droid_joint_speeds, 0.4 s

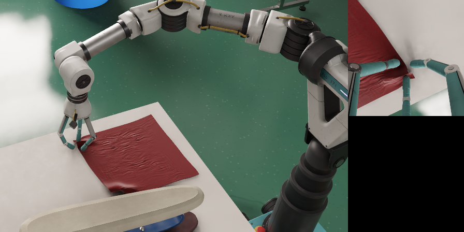R joints 97 48 -111 55 -77 74 -114, 671 -405 14, 0 0 -100, 48 -88 0, 27, tips 0 -20 200, 13 8 200, -20 13 199. Torso joints 278. Base. Camera 1145 724 1336, -43 -58 -69, -86 49 12

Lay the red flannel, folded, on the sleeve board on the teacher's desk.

[0.01, 0.02, 0.00, 0.03, -0.01, 0.00, 0.01, 0.93, 0.000, 0.013, -0.001, -0.014, -0.010, -0.001, 0.010, -0.005, -0.001, 0.000, 0.000, 0.000, 0.000]
